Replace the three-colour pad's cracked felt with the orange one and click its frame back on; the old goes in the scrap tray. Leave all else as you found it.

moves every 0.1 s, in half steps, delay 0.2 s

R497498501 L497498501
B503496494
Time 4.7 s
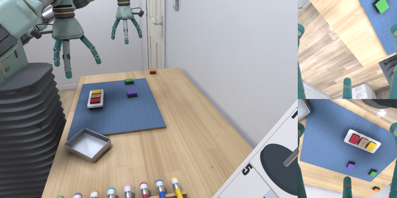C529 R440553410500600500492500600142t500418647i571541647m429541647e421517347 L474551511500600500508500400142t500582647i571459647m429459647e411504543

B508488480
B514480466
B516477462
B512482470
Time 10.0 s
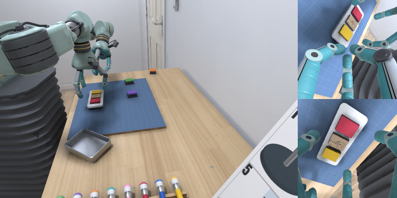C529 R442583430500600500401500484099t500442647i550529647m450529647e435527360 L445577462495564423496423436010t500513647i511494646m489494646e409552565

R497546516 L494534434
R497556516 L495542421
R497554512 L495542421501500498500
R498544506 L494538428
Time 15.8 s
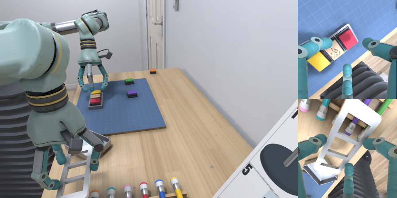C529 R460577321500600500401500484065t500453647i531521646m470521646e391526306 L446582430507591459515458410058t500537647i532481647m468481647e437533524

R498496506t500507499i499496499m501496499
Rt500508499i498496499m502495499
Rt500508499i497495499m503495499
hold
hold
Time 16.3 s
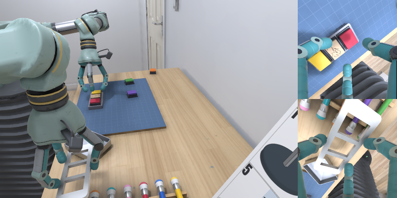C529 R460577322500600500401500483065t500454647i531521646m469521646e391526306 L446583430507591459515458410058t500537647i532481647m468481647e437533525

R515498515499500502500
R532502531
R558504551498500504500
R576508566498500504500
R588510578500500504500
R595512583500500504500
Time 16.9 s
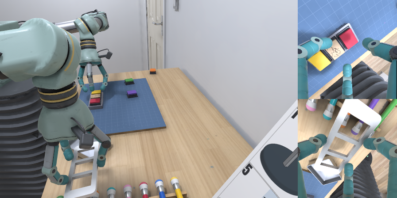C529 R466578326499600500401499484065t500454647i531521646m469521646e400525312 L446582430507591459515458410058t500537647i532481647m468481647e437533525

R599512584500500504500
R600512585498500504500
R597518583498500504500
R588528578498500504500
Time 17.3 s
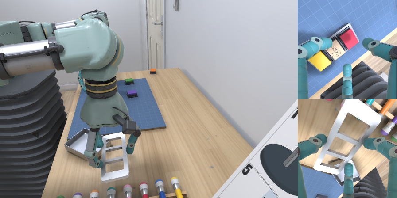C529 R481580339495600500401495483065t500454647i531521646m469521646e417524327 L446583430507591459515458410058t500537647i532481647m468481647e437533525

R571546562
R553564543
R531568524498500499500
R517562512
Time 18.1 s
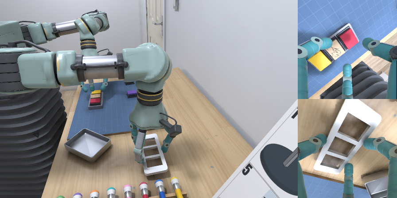C529 R499596352493600499402493484065t500454647i531521646m470521646e432535349 L446583430507591459515458410058t500537647i532481647m468481647e437532525

R495502502t500489500i518507501m482507501
Rt500489500i517507500m482508500
Rt500493500i510505500m490505500
hold
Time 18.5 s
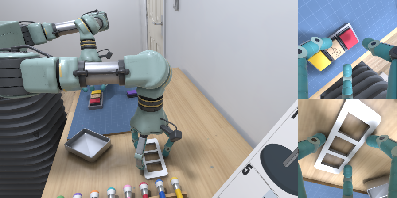C529 R499598352493600499402493484087t500447647i543526647m457525647e432536348 L446582430507591459515458410058t500537647i532481647m468481647e437532525

hold
hold
R493502501501500494500
R489504500502500486500
hold
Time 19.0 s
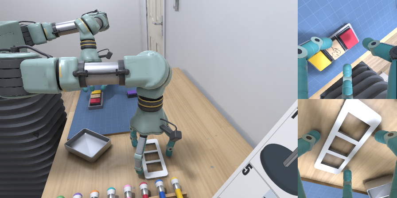C529 R499598352493600499402493484099t500442647i550529647m450529647e432536348 L446583430507591459515458410058t500537647i532481647m468481647e437532525

R489500500
R495498502502500496500
hold
hold
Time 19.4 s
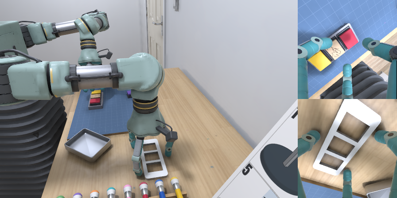C529 R498599352499600500401499484099t500442647i550529647m450529647e428536341 L445582430507591459515458410058t500537647i532481647m468481647e437532525

R497498503
hold
L497500501
Ri499499500 L497516501
L499532502
L499542502
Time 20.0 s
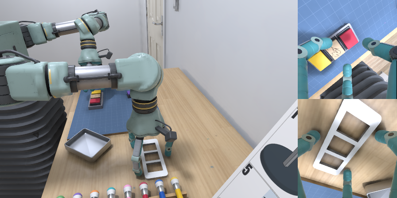C529 R498599352499600500401499484100t500442647i550529647m450529647e428536341 L446583430507591459515458410058t500537647i532481647m468481647e437533525

Rm500500499 L499542502498500499500t500495500i496503500m504502500
L499530502t500489500i490506500m510506500
L498518504t500496499i495503498m505503499
Lt500497500i497502500m502501500
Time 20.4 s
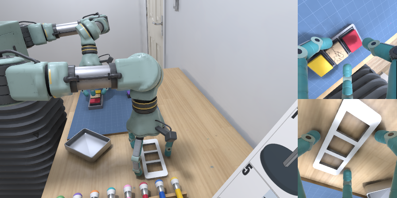C529 R498599352499600500401499484099t500442647i550529647m451529646e428536341 L446589430507591459515458410053t500534647i530482647m470482647e437537525

Rm500500501 Lt500498499i497501499m502501499
L497500503t500493499i492504498m507504498
L496496505t500491497i488506496m512506496
L498486506t500491497i487507495m513507495
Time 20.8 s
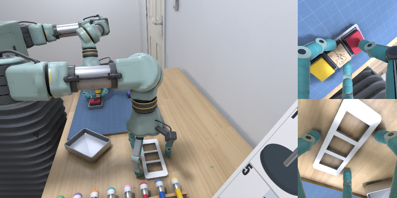C529 R498599352499600500401499484099t500442647i550529647m450529646e428536341 L446591431507591458515458411042t500528646i525486647m474485646e437538525

L498470504t500495498m512505496
L499456502
Ri499500500 L497450501
L497460501
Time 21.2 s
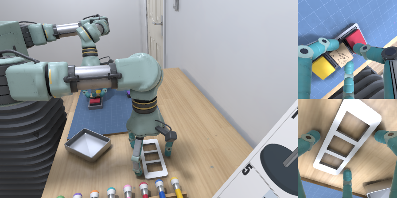C529 R498599352499600500401499484099t500442647i550529647m451529647e428536341 L446589431507591458515458411032t500519643i524491646m475490645e437536526

Rm499500500
hold
hold
Rm499500499
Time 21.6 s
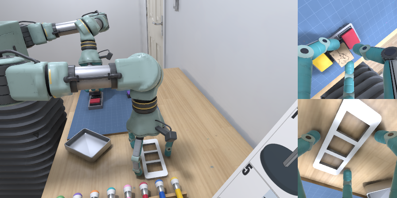C529 R498599352499600500401499484099t500442647i550529647m450529647e428536341 L446583431507591458515458411032t500519643i524491646m475490645e437533526

hold
L499496497
L500488480
Rm500500501 L503480458502500501500
L507480423504498500500
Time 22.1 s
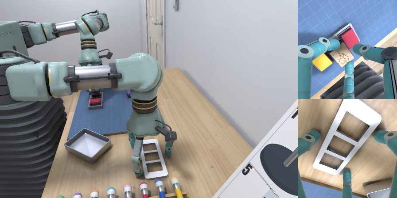C529 R498599352499600500401499484100t500442647i550529647m450529646e428536341 L446583430507591458515458411032t500519643i524491646m475490645e437533525

L513484390
Rm501500500 L518490364504498500500
L520496349
L520498343504498500500
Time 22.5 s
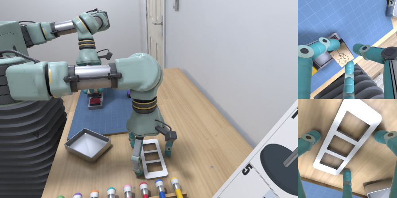C529 R498599352499600500401499484100t500442647i549529647m449529647e428536341 L448580416507592460516460410032t500519643i524491646m475490645e441530509

Ri501500500 L518498342504498500500
L518498342
L520498343503498499500
L519502351503498499500
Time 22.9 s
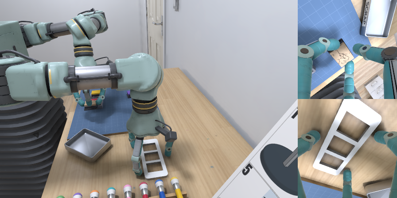C529 R498599352499600500401499484099t500442647i549529647m450529647e428536341 L452580391506593463517463409032t500519643i524491646m475490645e441528482

L516504363503498499500
L513510390
L508514421
Ri502500500 L507512455
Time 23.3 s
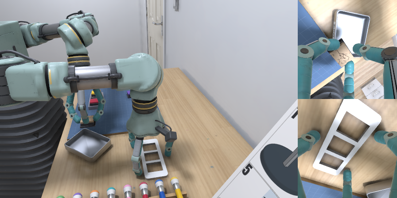C529 R498599352499600500401499484099t500442647i549529647m450529647e428536341 L455581368506594465517465408032t500519643i524491646m475490645e434529457

hold
hold
Ri501501500 L497498501500500500500
hold
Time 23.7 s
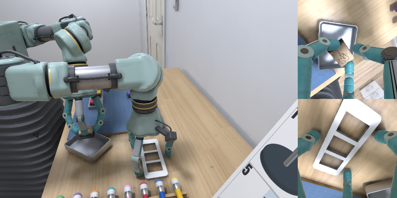C529 R498599352499600500401499484100t500442647i550529647m450529647e428536341 L456583362507593465518464408032t500519643i524491646m475490645e431531450

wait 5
L498496504
Ri500501500
hold
hold
Ri499500500m500499500 L497512501501500498500
L496528500
L496544500
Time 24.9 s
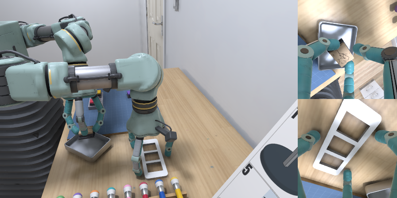C529 R498599352499600500401499484100t500442647i550529647m450529647e428536341 L456583362506594465518465408032t500519643i524491646m475490645e431531450

L496546500501498498500
L497542503
L497530503i489502496
L497520503t500505501i494500498m506500498
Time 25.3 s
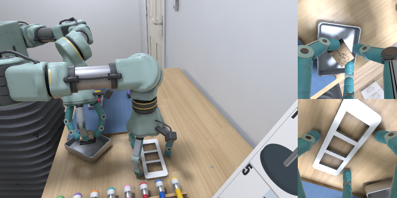C529 R498599352499600500401499484100t500442647i550529646m450528647e428536341 L456590362507594466518465408032t500519643i524491646m475490645e431535450

Lt500514503i503494500m497495500
Rm500501500 Lt500519503i510491501m491491501
Lt500515502i510490501m491491501
Li508493501m493493501
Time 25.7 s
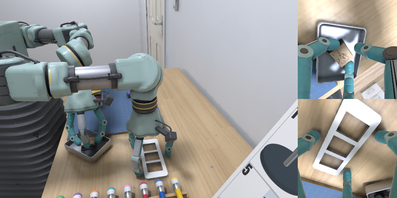C529 R498599352499600500401499484100t500442647i550529646m450528647e428536341 L456593362508594466518465408041t500528645i526488646m473488646e431536450

Lm497497500
hold
Li503497500m498499500
Ri499500501
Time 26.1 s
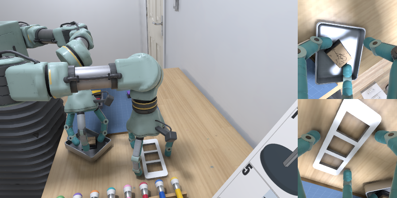C529 R498599352499600500401499484100t500442647i550529646m450529647e428536341 L456593362508594466518465408061t500539646i533481646m467481646e431536450

hold
Rm500499500 Li503497501m498498501
Ri499500500m500499500 Li503497501m497498501
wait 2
Li503497501
L498484504
L498462504
L504438521500492500500t500498500i498502499m503502499
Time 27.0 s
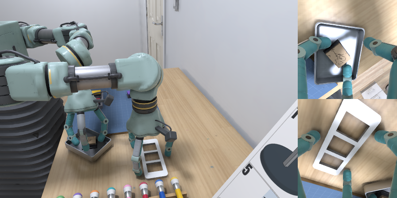C529 R498599352499600500401499484099t500442647i550529647m450528647e428536341 L456593362508594466518465408063t500539646i534480647m465480647e431536450

L513426551502480501500t500495499i491506498m509505498
L526434590502468501500t500491498i487509496m513508496
L537456625504460502500t500499500i499501500m501501500
L547478649502458501500t500503501m496498501
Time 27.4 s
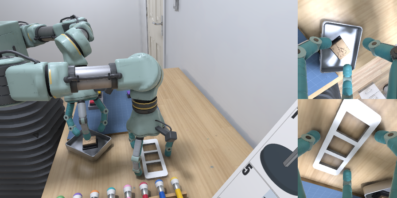C529 R498599352499600500401499484099t500442647i550529647m450528647e428536341 L458584368511594468526466409050t500534646i528483645m472484645e433529455

L552492662504458502500e539490637
L552496666504458502500m497498501
Ri499499500 L553498669504460500500
L551498668503460499500
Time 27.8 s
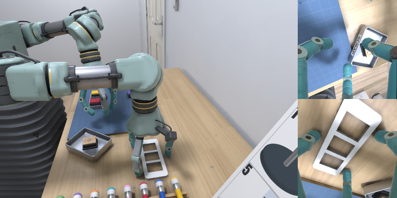C529 R498599352499600500401499484100t500442647i550529647m450528647e428536341 L466581392517594472546467417057t500537646i531482646m469482646e440525477

L553500669503460499500
L553500669503460499500
L553500669503460499500
L554500667501460498500
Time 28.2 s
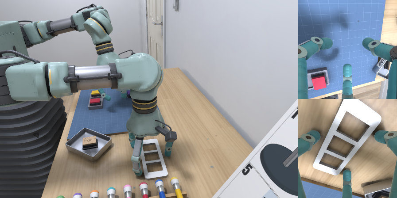C529 R498599352499600500401499484099t500442647i550529647m450528647e428536341 L475581418523595477563468429057t500537647i531482646m468482647e441524499

L554498667499460497500
L554498667499462497500
L553500669499462497500
L554500667499462497500
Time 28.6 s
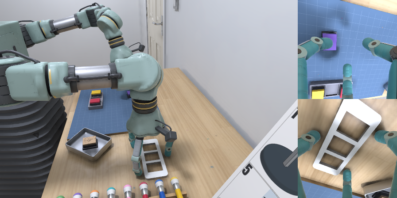C529 R498599352499600500401499484099t500442647i550529647m450528647e428536341 L484581445529594483576467444057t500537647i531482646m468482647e437524519

L554500667498462495500
L554500667498462495500
L553500669498464495500
Ri498499499 L553500669498464495500
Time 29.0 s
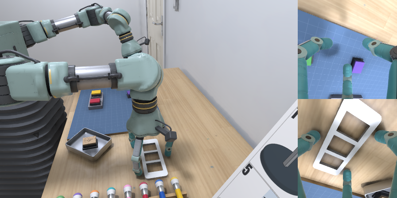C529 R498599352499600500401499484099t500442647i550529647m450528647e428536341 L493582471534593488585464462057t500537647i531482646m468482647e431526535

L552500666498464495500
Ri499500500 L552502662496464494500
Ri501501500 L550506657497464492500
Ri502501501 L542512634497466492500
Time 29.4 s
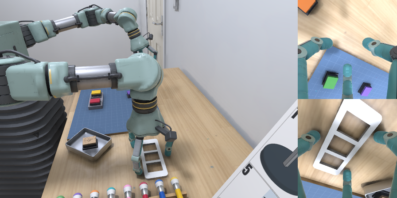C529 R498599352499600500401499484098t500442647i548528646m450528647e428536341 L502582498538592493590462479057t500537647i531482646m468482647e425528547

L532520603498470495500
L519522567498478495500
hold
L502506516
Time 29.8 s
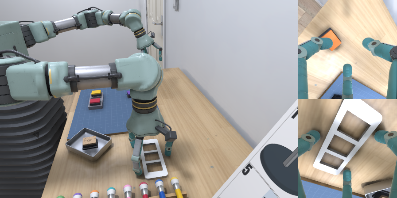C529 R498599353500600500401500484099t500442647i550529647m450528647e428536341 L508585516541591498591459495057t500537647i531482646m468482647e421532552

hold
hold
hold
hold
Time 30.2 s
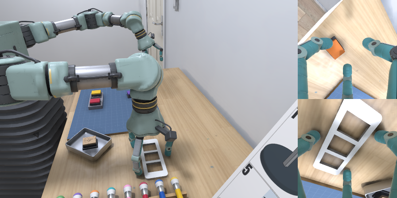C529 R498599352499600500401499484099t500442647i550529647m450528647e428536341 L508586519542591499591458498057t500537647i531482646m468482647e421533552

hold
Ri500500499 L497496497
L498496495
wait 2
Ri500500501
hold
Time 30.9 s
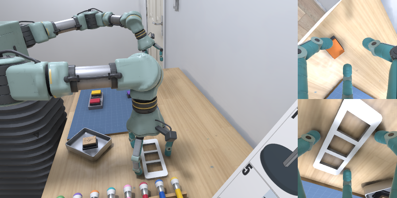C529 R498599352500600500401500484099t500442647i550529647m450528647e428536341 L508586518542591499591458498057t500537647i531482646m468482647e421533552

hold
L497518501
L499538502500498500500
L500550504
L500546504t500496500i497502500m504502500
L499534502t500489500i491505500m510505500
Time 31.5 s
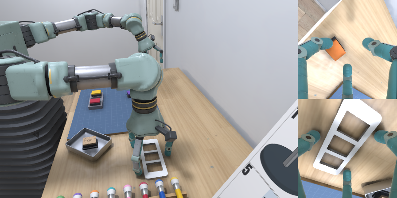C529 R498599352500600500401499484099t500442647i550529647m450528647e428536341 L509591518542591500591458498057t500537647i531482646m468482647e421535552

Ri500500499 Lt500497499i496502499m504502499
L496508500t500498500i499501500m502501500
Lt500499500i499500500m501501500
L494498499t500494499i495503499m506503499
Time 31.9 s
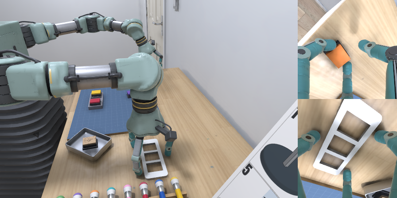C529 R498599352499600500401499484099t500442647i549529646m450528647e428536341 L509595519542591500591458499046t500531646i527485646m473485646e421538552

Ri500500501 Lt500491498i490506497m510506497
L494488499t500491497i488507496m512507495
L496478500
L498464499
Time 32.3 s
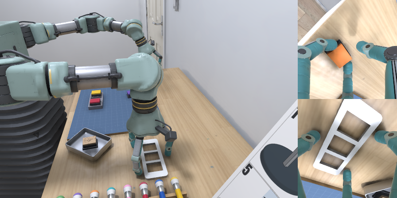C529 R498599352500600500401500484099t500442647i550529647m450528647e428536341 L508595519542591500591458498036t500523644i525489646m476489646e421538553

L498454499m511502497
L498452499
L498456499
Ri500500499 L496468498
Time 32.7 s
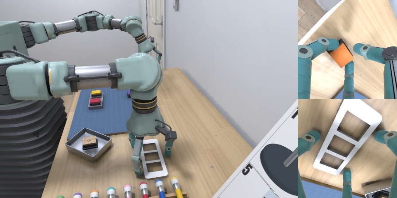C529 R498599352499600500401499484099t500442647i550529647m450528647e428536341 L508590519542591500591458499033t500520643i525490645m476490645e421535553

hold
hold
hold
hold
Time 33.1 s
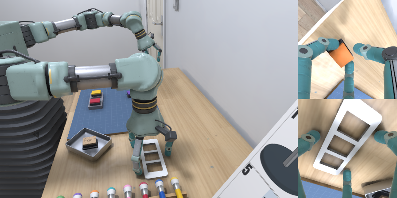C529 R498599352499600500401499484099t500442647i549529646m450528647e428536341 L508586519542591500591458499033t500520643i525490645m476490645e421533553

Ri500500501 L489488486501512503500
L474478469502524505500
L453476438504538506500
L433480412506548507500
L419486391506554507500
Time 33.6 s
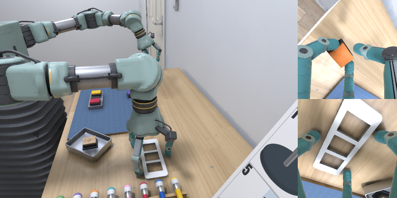C529 R498599352499600500401499484099t500442647i550529647m450528647e428536341 L506584516541591497591459492033t500520643i525490645m476490645e420531553

L410490380505558509500
L406492374505560509500
L403494371503560508500
L403494371502558505500
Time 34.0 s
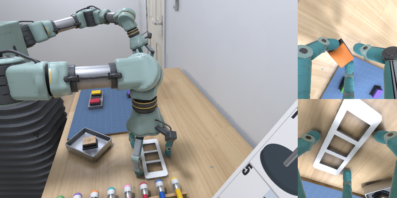C529 R498599352500600500401499484099t500442647i550528647m450528647e428536341 L494583499535593489586463465033t500520643i525490645m476491645e421529552

Ri501501499 L402496370502556505500
L403494373500556504500
L403494371500556504500
L403494373499556502500
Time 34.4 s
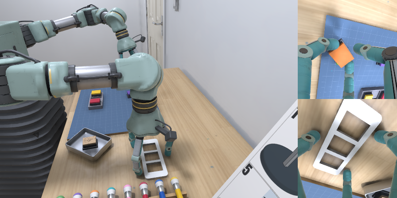C529 R498599352499600500401499484099t500442647i550529647m450528647e428536341 L479582478528594481572467439033t500520643i525490645m476491645e424527547

L403496371497556501500
Ri499499501 L403496373496554500500
Rm500501500 L403496373496554500500
L408500380496552498500e538498418
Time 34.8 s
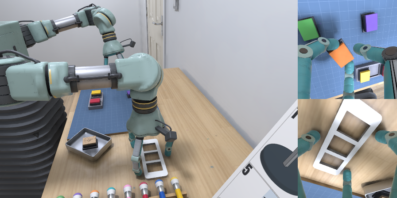C529 R498599352499600500401499484100t500442647i550529646m450528647e428536341 L464582457520594474550467420033t500520643i525490645m476491645e430526538

L415506389496550498500
L433514412494542498500
L451518437494532499500
L470514463496520500500
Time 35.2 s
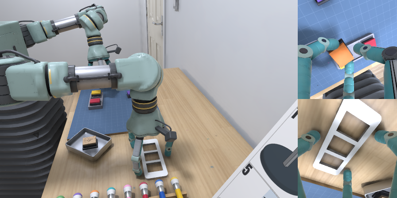C529 R498599352499600500401499484099t500442647i550529647m450529647e428536341 L450582438512594468525466410033t500520643i525490645m476491645e435526525

hold
hold
L496500500
hold
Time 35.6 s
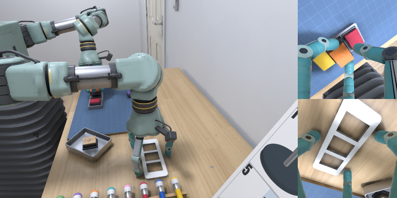C529 R498599352499600500401499484099t500442647i550529647m450529647e428536341 L446585431508593465515464408033t500520643i525490645m476491645e437528522

Ri500500499
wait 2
L498498504
Ri500500501m500499500
hold
L498498504
